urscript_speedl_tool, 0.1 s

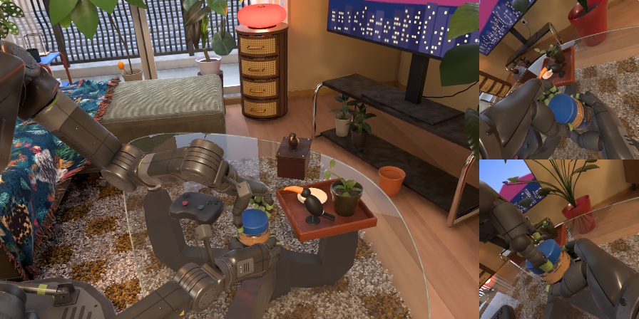R -6 620 675, 6 34 94, 100 -1 -6, 69, tips 15 6 125, 21 90 126, 4 90 126, -12 90 122, -27 86 110. L -6 564 676, 0 100 0, -77 -1 -64, 65, tips 17 -9 125, 22 -89 125, 4 -89 125, -12 -82 121, -27 -84 109. Camera 680, -3 51 86, 100 6 0

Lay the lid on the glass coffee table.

speedl(in_tool([0.000, 0.000, -0.001, 0.00, 0.00, 0.00]), a=5) # right
rq_move(112) # right
set_thumb([0.000, 0.000, 0.000]) # right
set_index([0.000, 0.000, 0.000]) # right
set_middle([0.000, 0.000, 0.000]) # right
set_ring([0.000, 0.000, 0.000]) # right
set_little([0.000, 0.000, 0.000]) # right
speedl(in_tool([0.001, 0.000, 0.000, 0.00, 0.00, 0.00]), a=5) # left
rq_move(122) # left
set_thumb([0.000, -0.010, -0.010]) # left
set_index([0.000, 0.010, 0.000]) # left
set_middle([0.000, 0.000, 0.000]) # left
set_ring([0.000, 0.000, 0.000]) # left
set_little([0.000, 0.000, 0.000]) # left
